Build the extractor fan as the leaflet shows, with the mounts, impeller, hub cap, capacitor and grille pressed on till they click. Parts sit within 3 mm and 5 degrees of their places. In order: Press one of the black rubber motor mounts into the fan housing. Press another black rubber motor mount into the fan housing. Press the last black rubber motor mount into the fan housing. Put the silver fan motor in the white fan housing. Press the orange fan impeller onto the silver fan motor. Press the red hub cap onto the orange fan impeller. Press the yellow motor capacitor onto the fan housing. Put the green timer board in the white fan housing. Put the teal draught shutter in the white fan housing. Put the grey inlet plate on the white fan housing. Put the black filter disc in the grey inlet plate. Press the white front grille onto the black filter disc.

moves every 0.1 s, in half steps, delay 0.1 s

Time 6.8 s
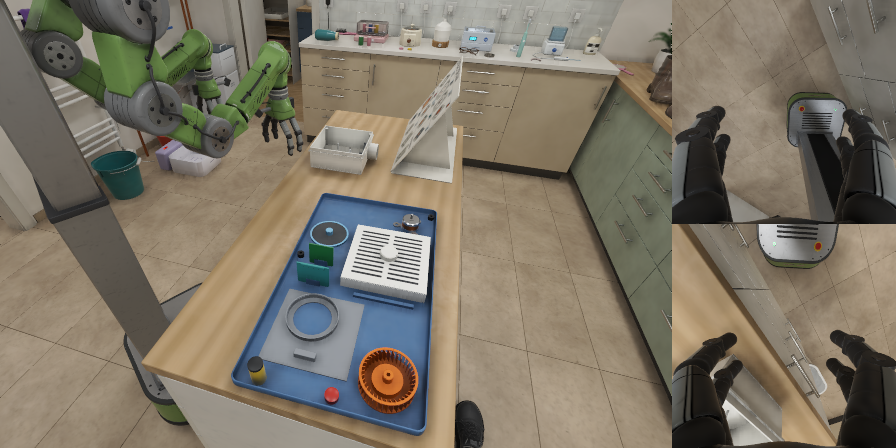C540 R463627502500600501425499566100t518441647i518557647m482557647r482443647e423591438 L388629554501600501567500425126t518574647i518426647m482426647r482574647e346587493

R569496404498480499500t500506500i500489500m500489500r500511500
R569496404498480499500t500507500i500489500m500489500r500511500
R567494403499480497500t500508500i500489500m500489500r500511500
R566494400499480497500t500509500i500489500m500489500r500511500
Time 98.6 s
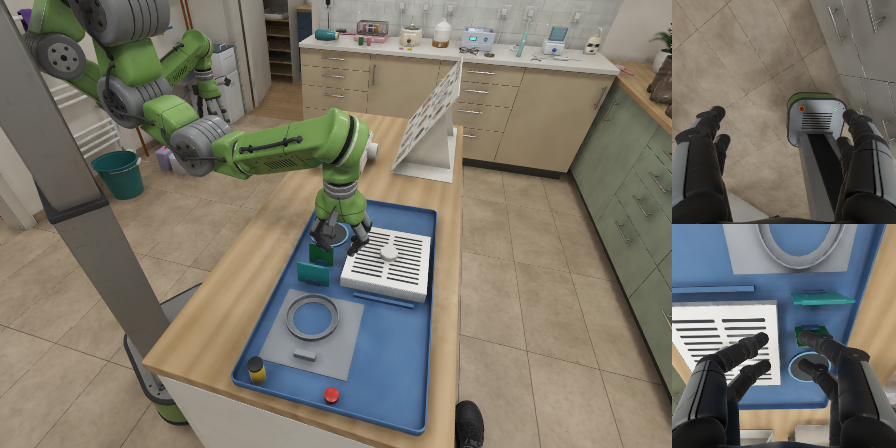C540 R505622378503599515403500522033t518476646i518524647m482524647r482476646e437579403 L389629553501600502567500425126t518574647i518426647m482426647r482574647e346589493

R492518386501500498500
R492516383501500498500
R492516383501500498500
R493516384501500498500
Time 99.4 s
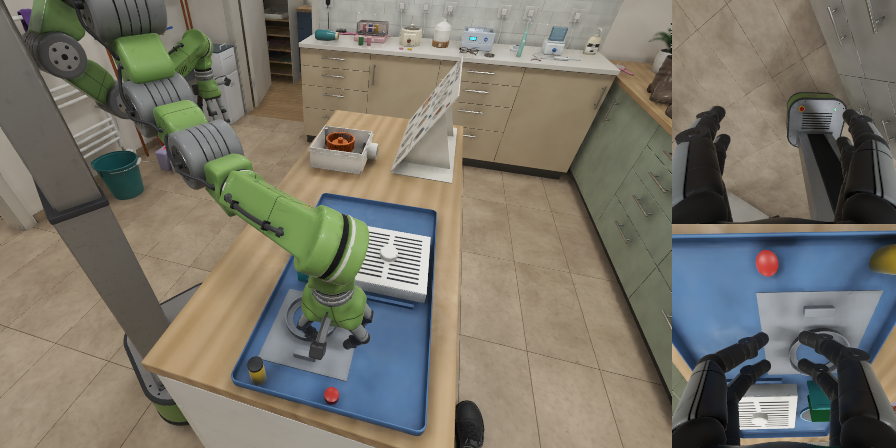C540 R503630330503598520402499522033t518476647i518524647m482524647r482476646e449567374 L389629553501600502567500425126t518574647i518426647m482426647r482574647e346589493

R497510415499500497500
R497506446
R499502476
hold
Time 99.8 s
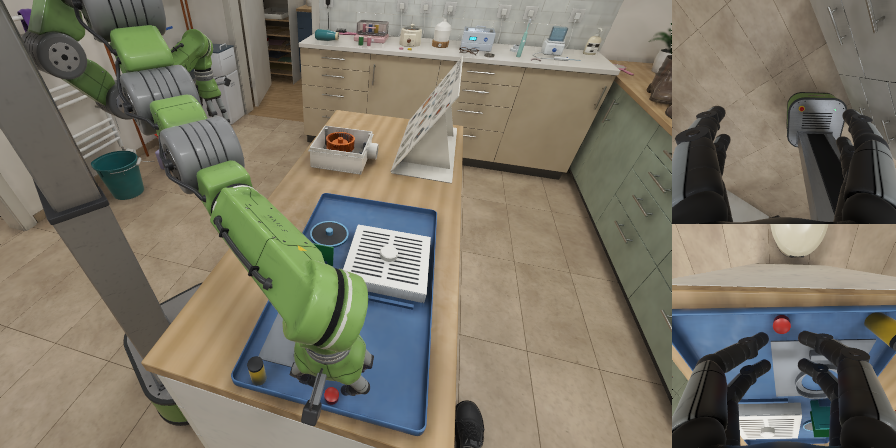C540 R502631318504598521402499522033t518476647i518524647m482524647r482476646e452561364 L389629553501600502567500425126t518574647i518426647m482426647r482574647e346589493

hold
hold
R499498502
R499502502
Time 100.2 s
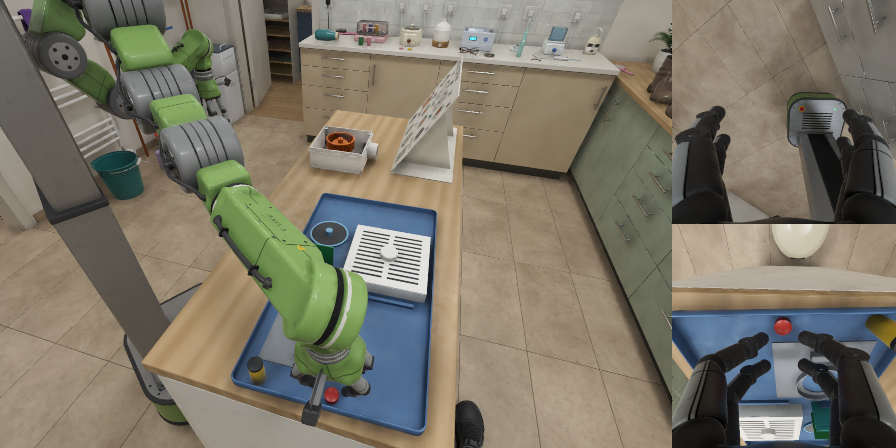C540 R502631318504598520402500522033t518476647i518524647m482524647r482476646e452561364 L389629553501600502567500425126t518574647i518426647m482426647r482574647e346589493

R500516504
R500530507
R500532507
R500526504
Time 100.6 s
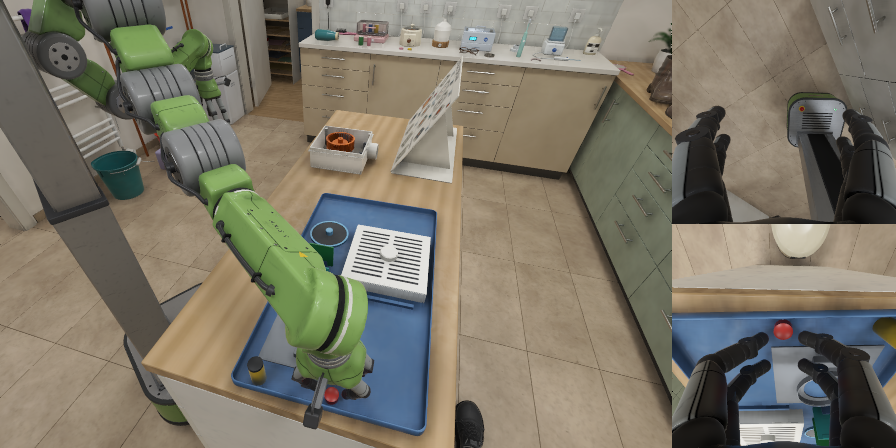C540 R503636319504598520402500522033t518476647i518524647m482524647r482476646e452562364 L389629553501600502567500425126t518574647i518426647m482426647r482574647e346589493

R499514502
hold
hold
hold
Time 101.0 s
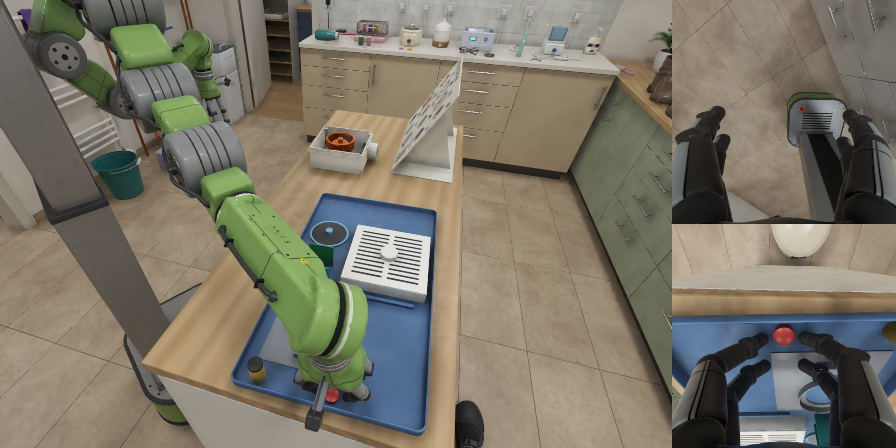C540 R503638319504598520402500522032t518476647i518524646m482524647r482476646e452563364 L389629553501600502567500425126t518574647i518426647m482426647r482574647e346589493

hold
Rt500501500i500499500m500498500
Rt500505500i500495500m500495500r500504500
Rm500495500
Rt500505500m500495500r500504500
Rt500505500i500496500m500495500r500504500
Rt500505500i500496500m500495500r500504500
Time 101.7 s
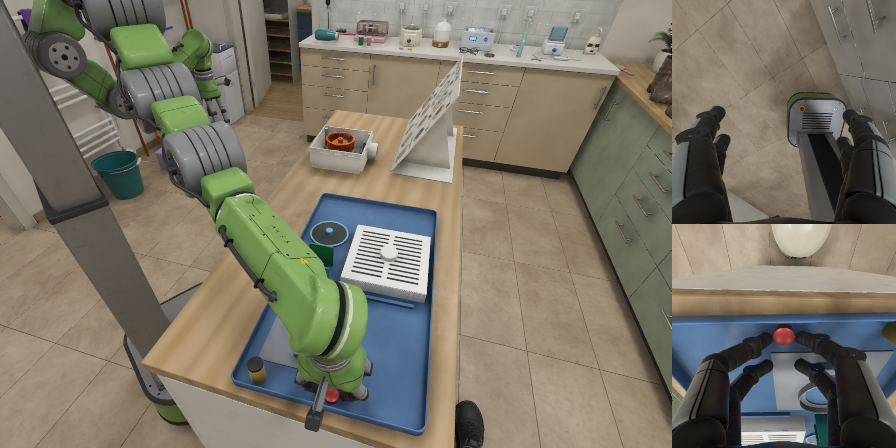C540 R503638319504598519402500522024t518481646i518520646m482519647r482479646e452563364 L389629553501600502567500425126t518574647i518426647m482426647r482574647e346589493

Rt500502500i500495500m500495500r500504500
Rt500499500i500501500m500494500r500504500
Rm500494500r500504501
Ri500501500m500494500r500504501
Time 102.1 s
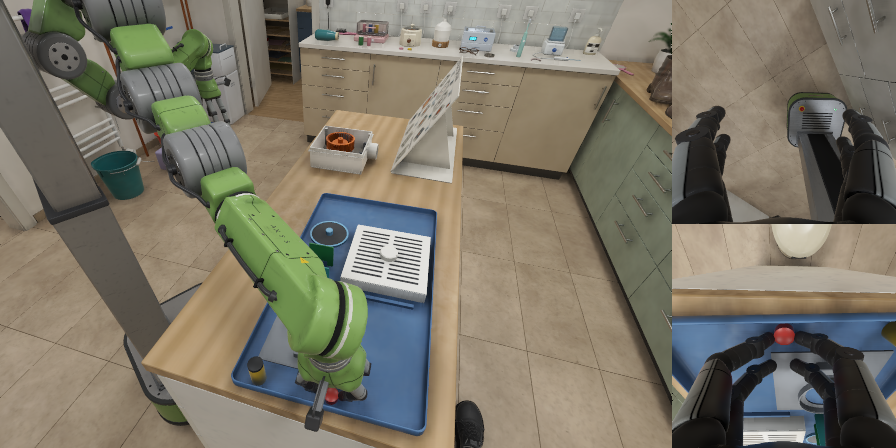C540 R503638319504598519402500522021t518482647i518519647m482513647r482484646e452563364 L389629553501600502567500425126t518574647i518426647m482426647r482574647e346589493

Rm500494500r500505500
Rm500494499r500506499
Rr500506499
Rr500505500
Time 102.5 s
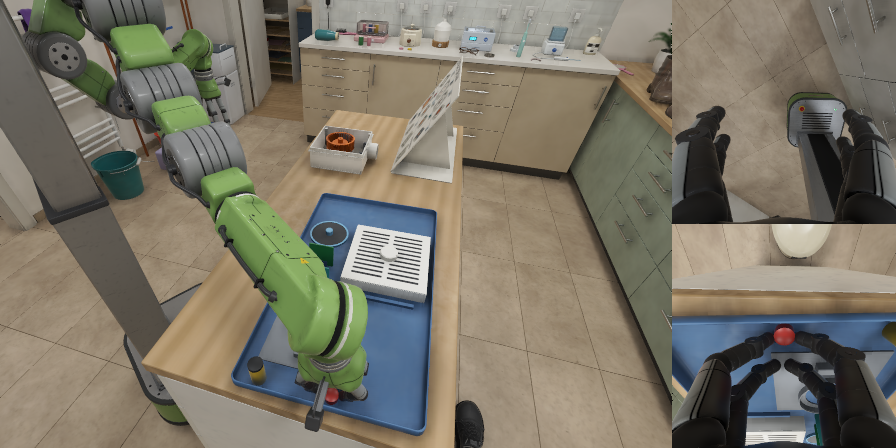C540 R503638319504598519402500522022t518482647i518520646m482506647r482490647e452564364 L389629553501600502567500425126t518574647i518426647m482426647r482574647e346589493

Rm500499500r500505500
Rt500502499i500498499m500498499r500502499
Rt500505499i500493498m500493497r500506497
Rt500509497i500488496m500488494r500511494
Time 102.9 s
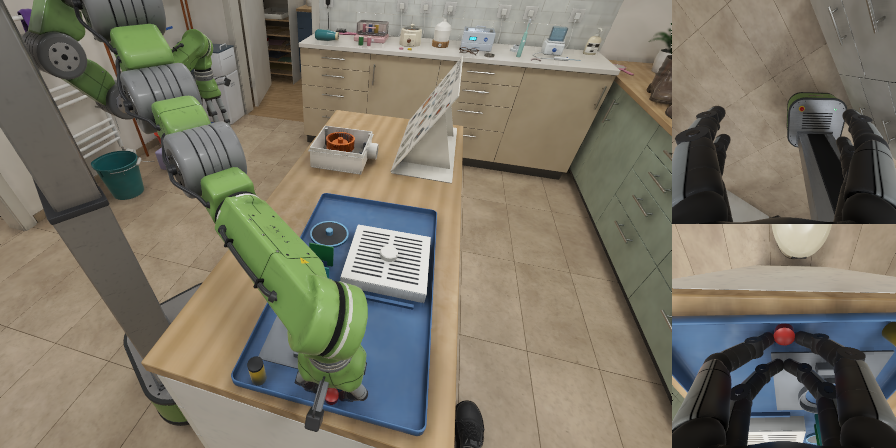C540 R503638319504598519402500522021t518483646i518520646m482506647r482492647e452564364 L389629553501600502567500425126t518574647i518426647m482426647r482574647e346589493

Rt500509497i500487496m500486494r500513494
Rt500509497i500487496m500487494
hold
hold
R498484522
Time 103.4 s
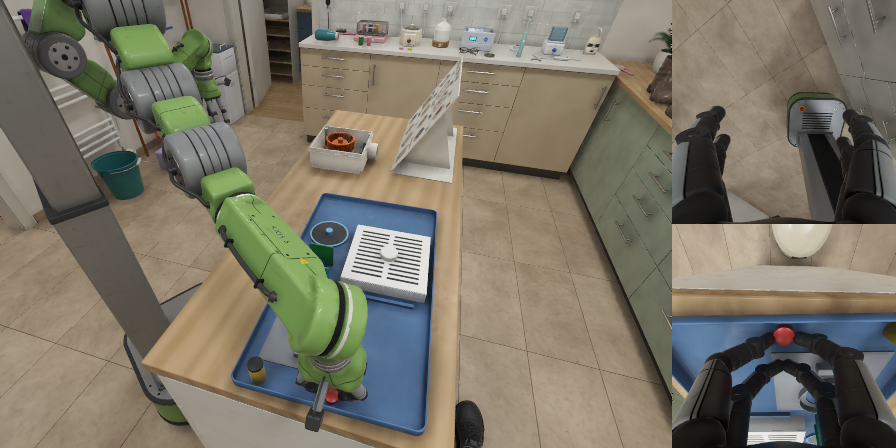C540 R503638319504598519402500522018t518484646i518518646m482504646r482493646e452564365 L389629553501600502567500425126t518574647i518426647m482426647r482574647e346589493

R499466547
R499456575
R498454596
R498456608
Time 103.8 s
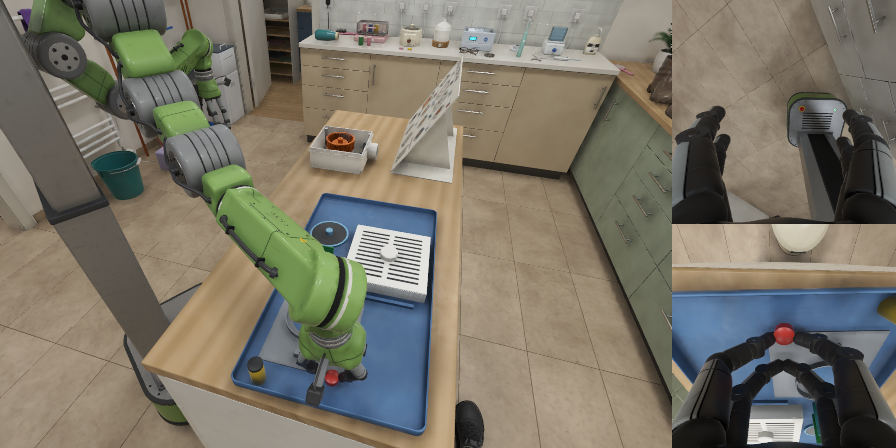C540 R503633327505598519402500522018t518484646i518518646m482504646r482493646e449568372 L389629553501600502567501425126t518574647i518426647m482426647r482574647e346589493

R500456607
R500458607
R500458607
R499460609
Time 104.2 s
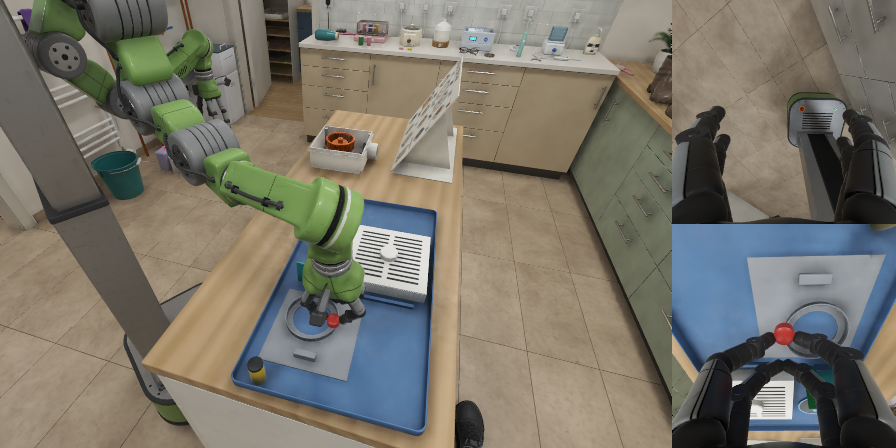C540 R503624351505598518402501522018t518484646i518518646m482504646r482493646e442573391 L389629553501600502567501425126t518574647i518426647m482426647r482574647e346589493

R499462609
R500468612
R500474612
R500480612
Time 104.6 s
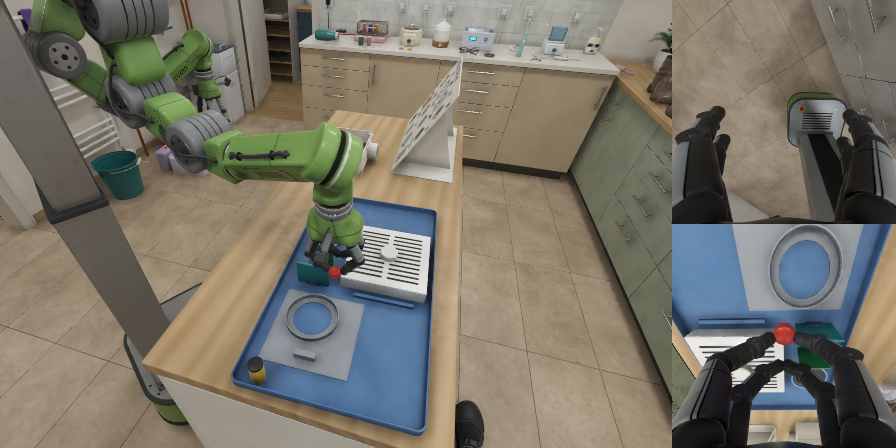C540 R504617373505598519402501522018t518484646i518518646m482504646r482493646e436573402 L389629553501600502567501425126t518574647i518426647m482426647r482574647e346589493

R499484613
R500490616503502499500
R500496616
R499498613
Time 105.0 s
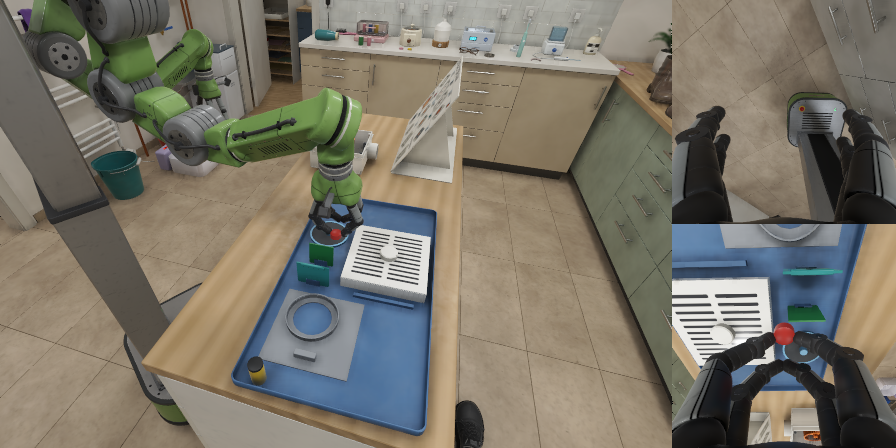C540 R504614394505598519403501522018t518484646i518518646m482504646r482493646e432575409 L389629553501600502567501425126t518574647i518426647m482426647r482574647e346589493

R499498613
R499500613
R501500614
R500500612502500501500
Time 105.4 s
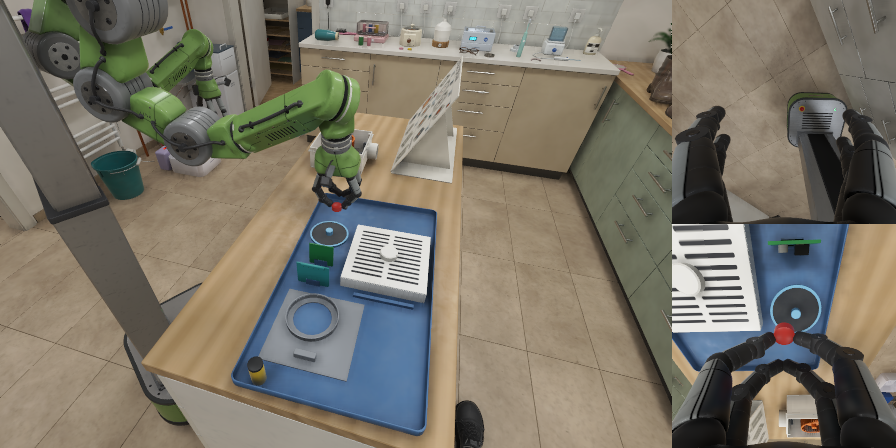C540 R504614420505598519403501523018t518484646i518518646m482504646r482493646e429580416 L389629553501600502567501425126t518574647i518426647m482426647r482574647e346589493

R500500612
R500500612
R500498612
R499498613
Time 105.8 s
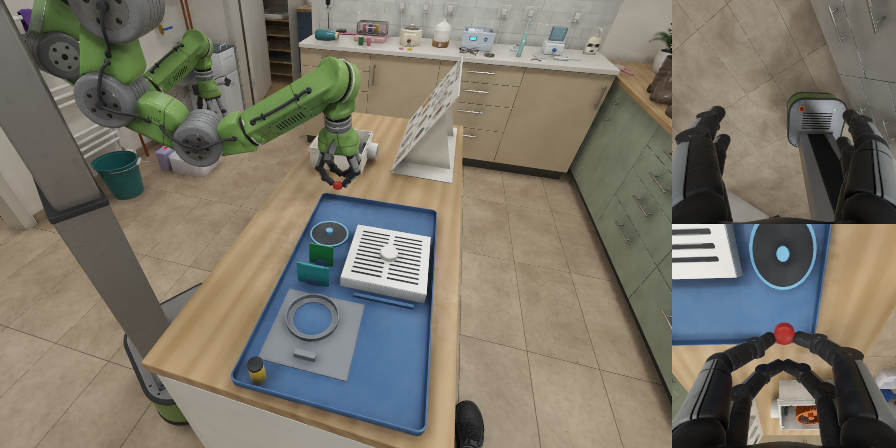C540 R505615443504598519403500523018t518484646i518518646m482504646r482493646e431583421 L389629553501600502567500425126t518574647i518426647m482426647r482574647e346589493

R501498614
R501500614503500499500
R501502614
R501504614
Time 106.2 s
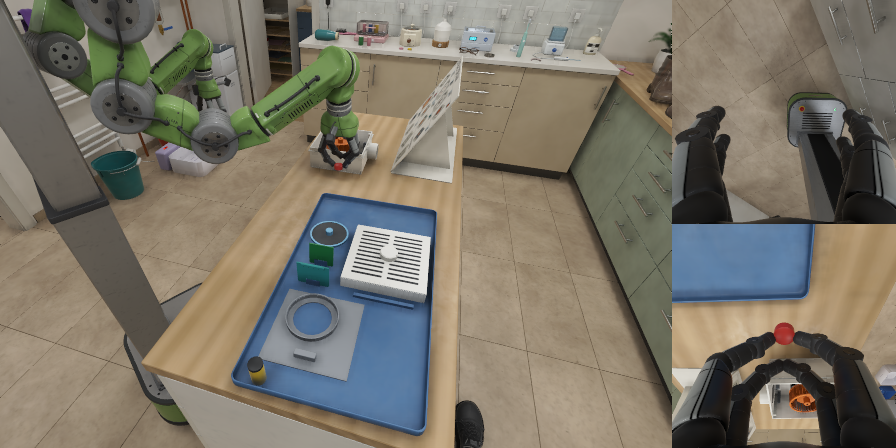C540 R505615467504598519403500523018t518484646i518518646m482504646r482493646e436584429 L389629553501600502567500425126t518574647i518426647m482426647r482574647e346589493

R501504614
R501506614
R500506612
R500506612
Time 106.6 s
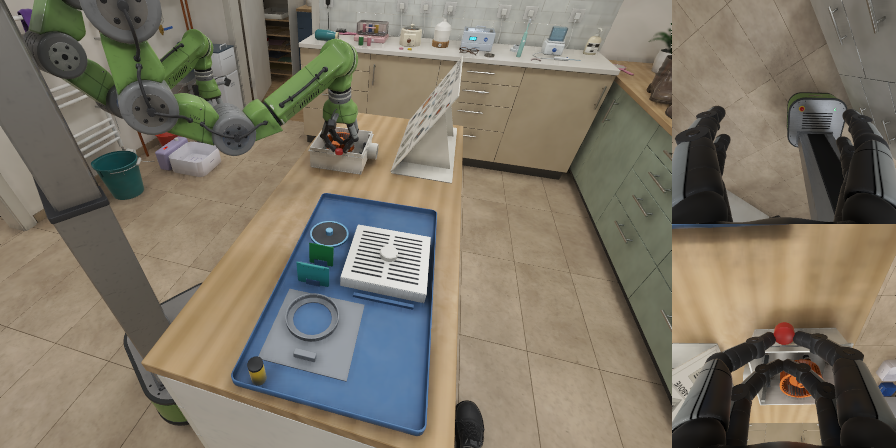C540 R506617490504598519403500523018t518484646i518518646m482504646r482493646e442584439 L389629554501600502567500425126t518574647i518426647m482426647r482574647e346589493

R500506612
R501506610
R502508605
R500512585
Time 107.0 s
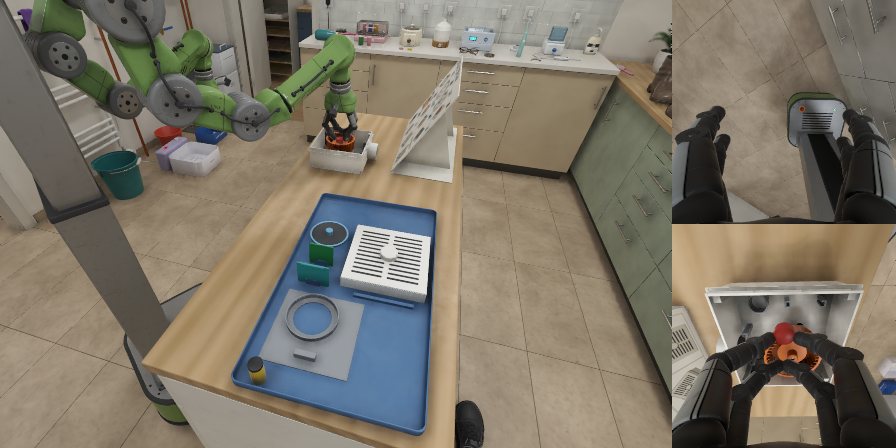C540 R506619513504598519403500523018t518484646i518518646m482504646r482493646e448579452 L389629554501600502567500425126t518574647i518426647m482426647r482574647e346589493

R500516559
R501510529
R500502507
hold
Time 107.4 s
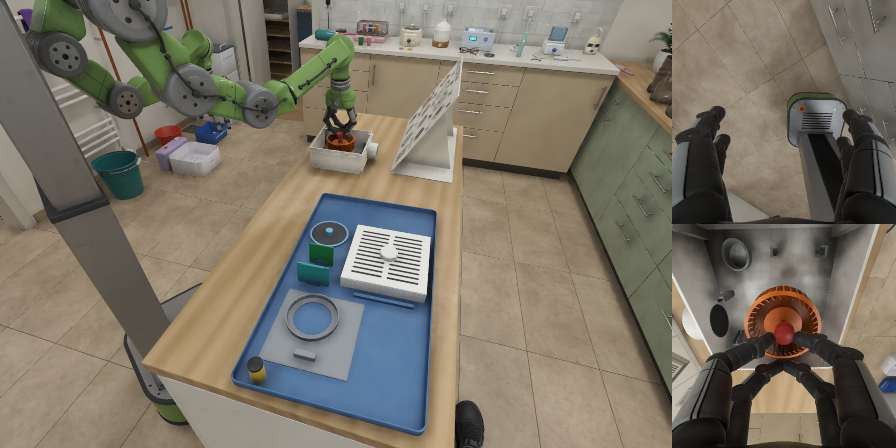C540 R506621524504598519403500523018t518484646i518518646m482504646r482493646e449578457 L389629554501600502567500425126t518574647i518426647m482426647r482574647e346589493

hold
R503504499
R505510503
R503510502500502500500
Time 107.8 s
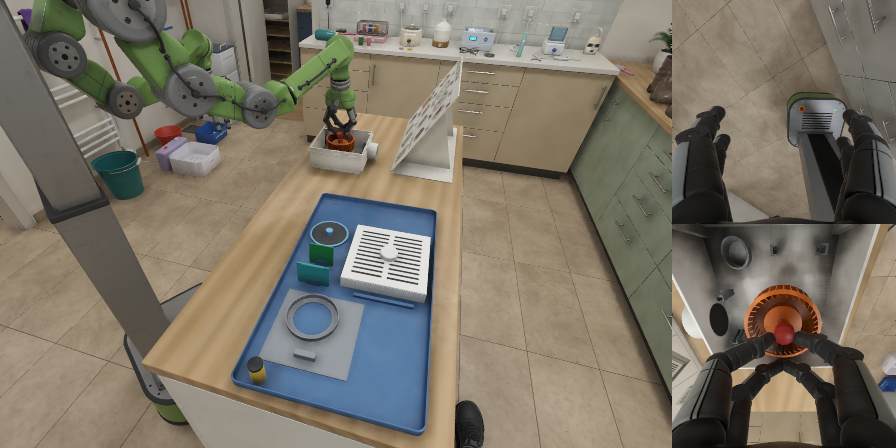C540 R507622524505598520403500523018t518484646i518518646m482504646r482493646e450578457 L388629553501600502567500425126t518574647i518426647m482426647r482574647e346589493

hold
hold
hold
hold
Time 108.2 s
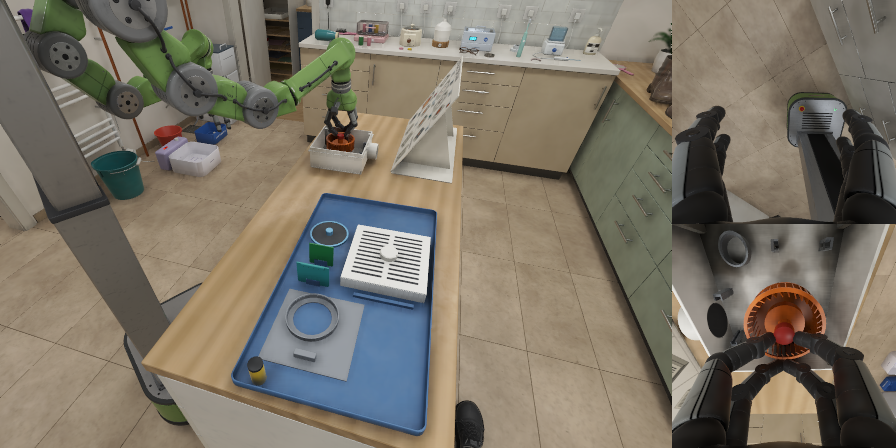C540 R507623525505598520403500524018t518484646i518518646m482504646r482493646e449578457 L389629554501600502567500425126t518574647i518426647m482426647r482574647e346589493

R498502499
R499504502
R499506502
R498506499
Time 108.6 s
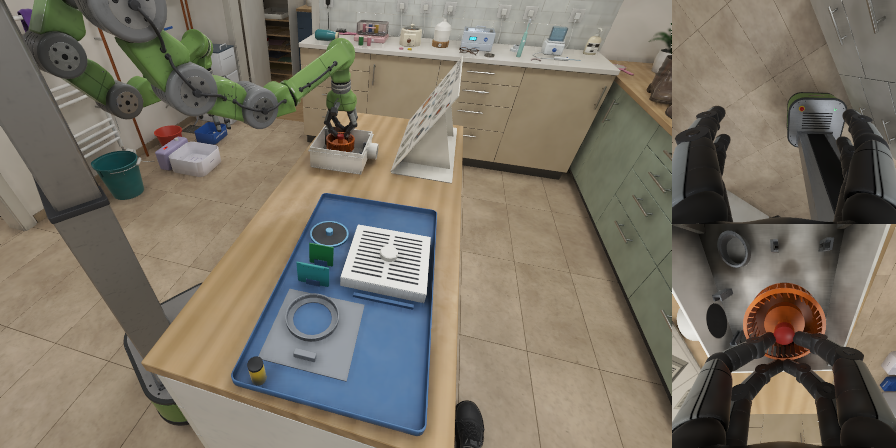C540 R507624525505598520403500524018t518484646i518518646m482504646r482493646e450578457 L389629554501600502567500425126t518574647i518426647m482426647r482574647e346589493

hold
hold
hold
R498500499t500504498i500494498m500493497r500506497
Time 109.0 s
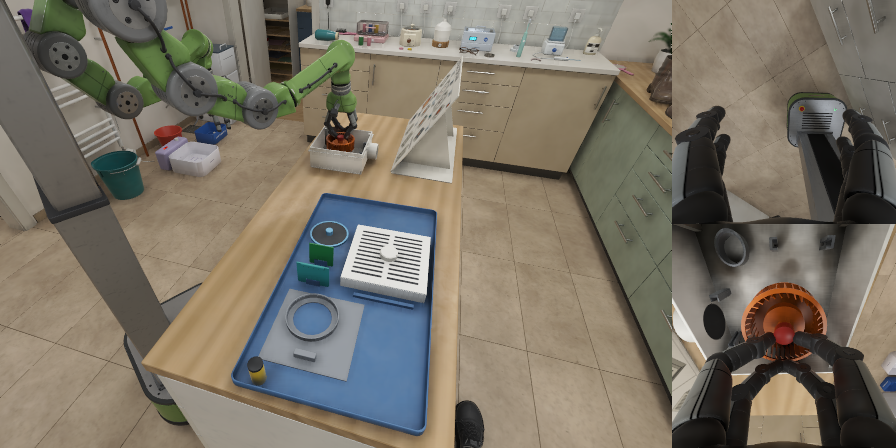C540 R507625525505598520403500524018t518484646i518518646m482504646r482493646e449578457 L389629554501600502567500425126t518574647i518426647m482426647r482574647e346589493

Rt500501500i500499500m500499500r500501500
Rt500499500i500501500m500501500r500499500
Rt500498500i500502500m500502500r500499500
Rt500498500i500502500m500502500r500498500
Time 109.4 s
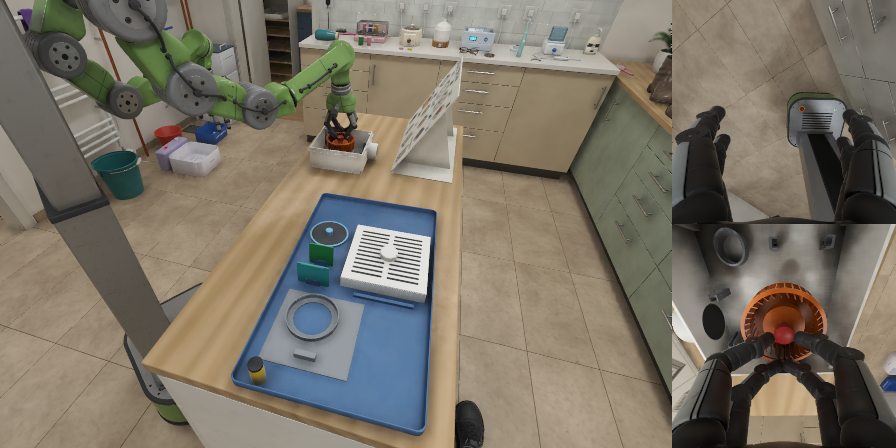C540 R507625525505598520403500524022t518482647i518520646m482506647r482491647e449578457 L389629554501600502567500425126t518574647i518426647m482426647r482574647e346589493

R499498497t500497500i500503500m500503500r500497500
Rt500494500i500506500m500511500r500489500
Rt500496500i500505500m500515500r500488500
Rt500499500i500502500m500513500
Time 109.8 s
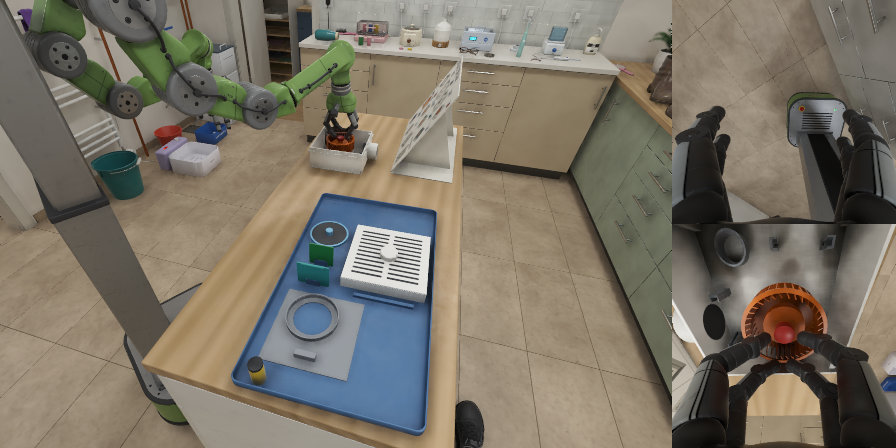C540 R507625525505598520403500524030t518477647i518524646m482512647r482485647e449578457 L389629554501600502567500425126t518574647i518426647m482426647r482574647e346589493

Ri500499500
R498492496i500497500
R494482494
R494480494
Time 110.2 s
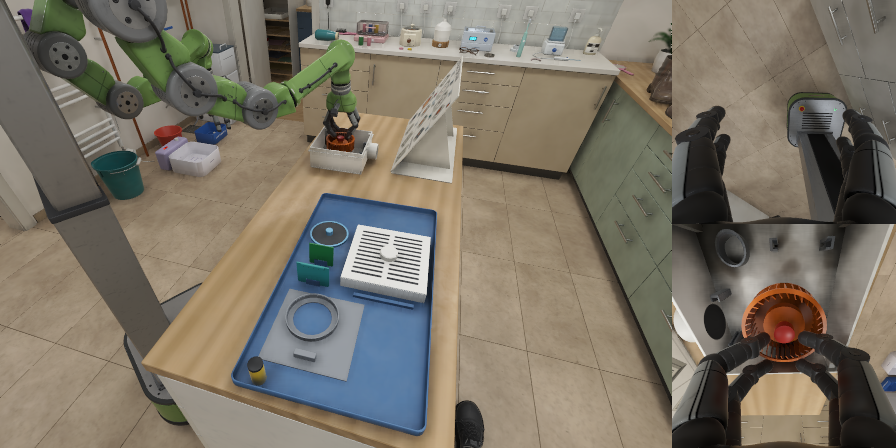C540 R507623524505598520403500524029t518478647i518523646m482522647r482478647e449578457 L389629554501600502567500425126t518574647i518426647m482426647r482574647e346589493

hold
hold
hold
Rt500505500i500496500m500495500r500505500
hold
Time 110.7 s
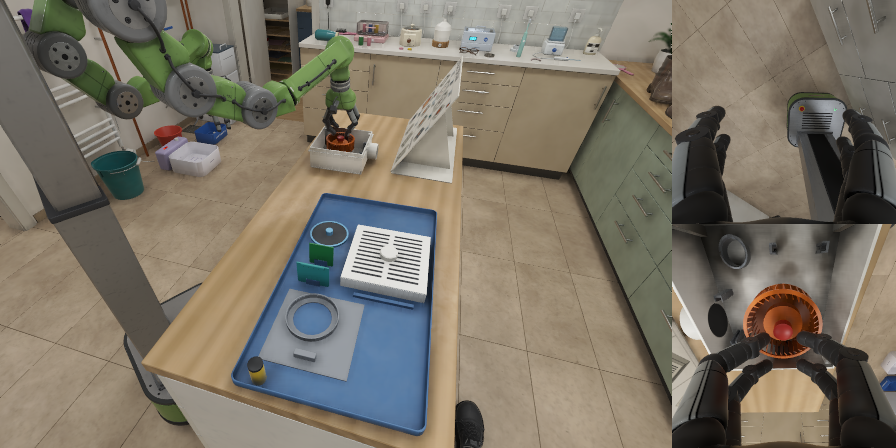C540 R507622524505598520403500524027t518479647i518522646m482522647r482479647e449578457 L389629554501600502567500425126t518574647i518426647m482426647r482574647e346589493

Rt500505500i500495500m500495500r500505500
Rt500505500i500495500m500495500r500505500
Rt500505500i500495500m500495500r500505500
Rt500505500i500495500m500495500r500505500
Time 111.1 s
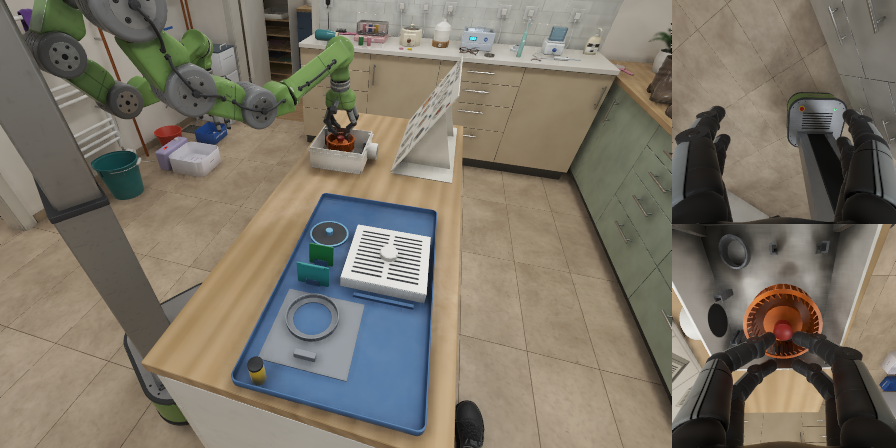C540 R506622524505598520403500524014t518486647i518516646m482515647r482485647e449578457 L389629554501600502567500425126t518574647i518426647m482426647r482574647e346589493

Rt500505500i500495500m500495500r500505500
Rt500505500i500495500m500495500r500505500
Rt500505500i500495500m500495500r500506500
Rt500505500i500495500m500495500r500506500
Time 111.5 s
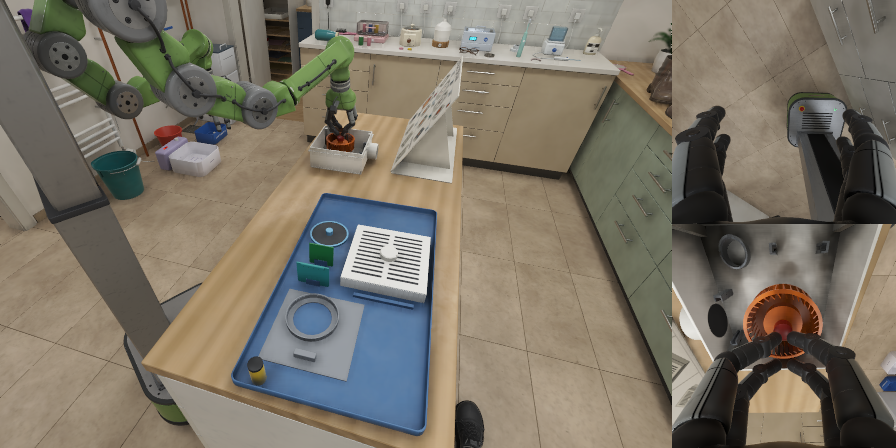C540 R507622524505598520403500524002t518492647i518510647m482509647r482491647e449578457 L389629554501600502567500425126t518574647i518426647m482426647r482574647e346589493

Rt500504500i500495500m500495500r500505500
Rt500502499i500498499m500498499r500502499
R499502497t500505498i500492497m500492497r500508497
R499506497t500507497i500491496m500491496r500510496
R499510497t500505498i500493497m500492497r500508497
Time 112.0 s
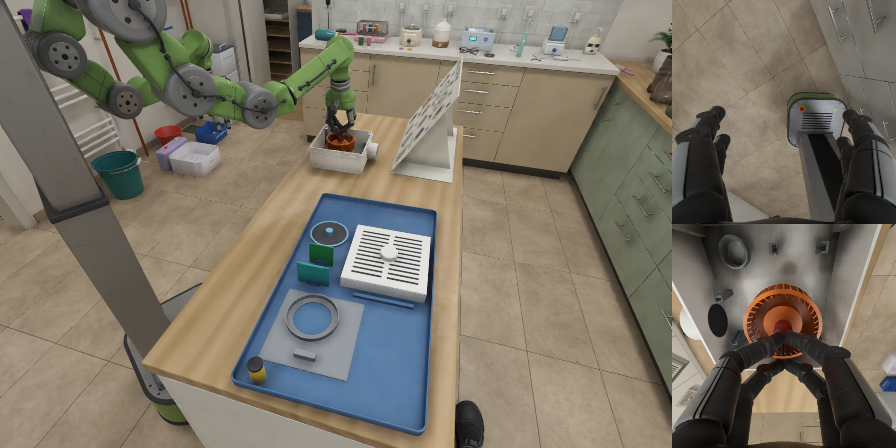C540 R507622524505598520403500524000t518495647i518508647m482507647r482494647e449578457 L388629554501600502567500425126t518574647i518426647m482426647r482574647e346589493

R499516497t500506498i500492497m500491496r500509496
R497516498t500506497i500491496m500490495r500510495
R497516498t500507497i500489496m500489495r500511495
R497510498t500508496i500488495m500487494r500512494
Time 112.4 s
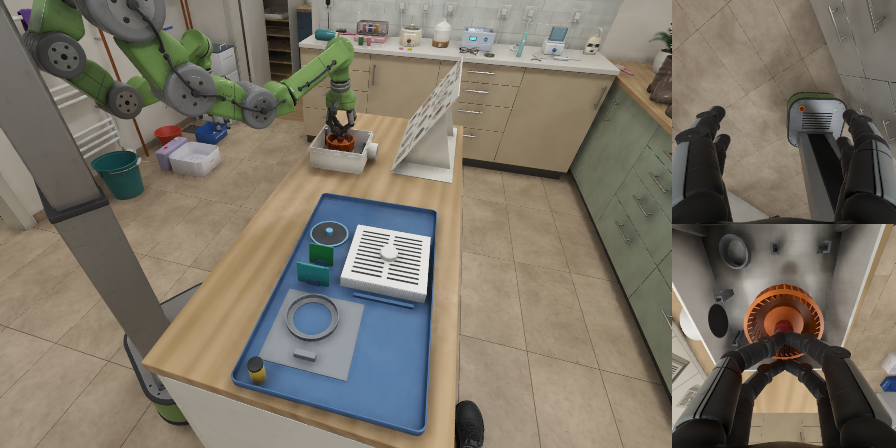C540 R507623524505598520403501524000t518495646i518507646m482506647r482495647e449578457 L388629553501600502567500425126t518574647i518426647m482426647r482574647e346589493

R498500496t500509496i500487494r500514493
R498494496i500486494m500486493
hold
hold
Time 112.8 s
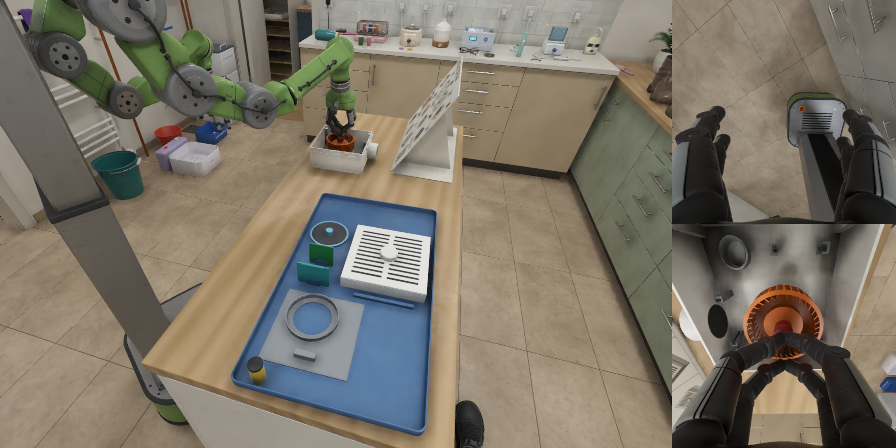C540 R507622524505598519403500524000t518496646i518507646m482506646r482495647e449578457 L389629554501600501567500425126t518574647i518426647m482426647r482574647e346589493

R497496498
hold
hold
hold
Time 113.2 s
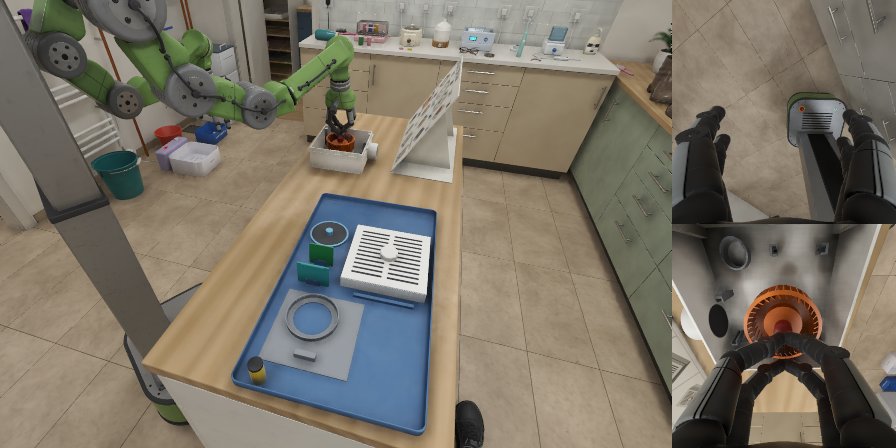C540 R506622524505598520403500524000t518496646i518507646m482506646r482495647e449578457 L388629554501600502567500425126t518574647i518426647m482426647r482574647e346589493

R500500500
hold
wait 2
Rt500507497i500489495m500489495r500511495
Rt500495499i500501498m500501498r500498498
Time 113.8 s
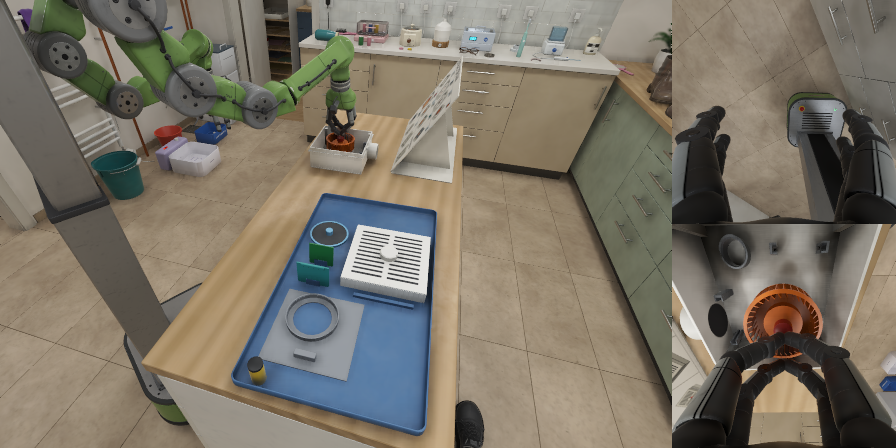C540 R506622524505598520403500524000t518495646i518507646m482506646r482495647e449578457 L388629554501600502567500425126t518574647i518426647m482426647r482574647e346589493

Rt500483500i500515500m500515500r500484500
Rt500480500i500519500m500519500r500480500
Ri500517501m500517501
hold
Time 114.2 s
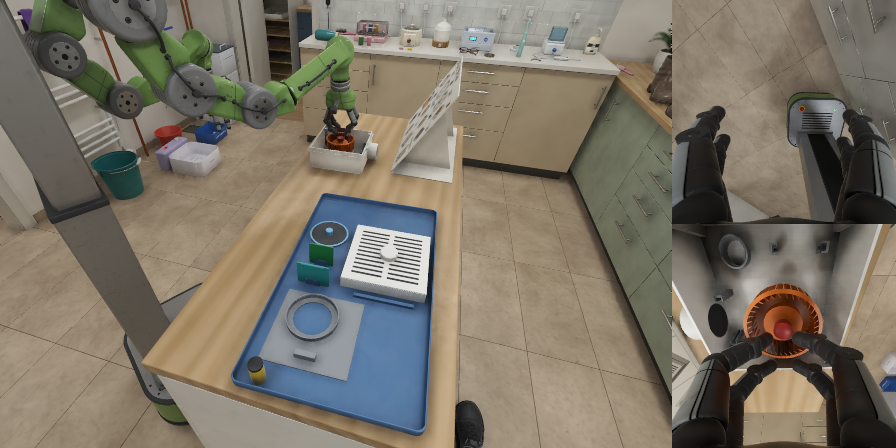C540 R507622524505598520403500524031t518476646i518522646m482522646r482478646e449578457 L389629554501600502567500425126t518574647i518426647m482426647r482574647e346589493

Rr500496500
hold
R499492487
R498482466
R499480435
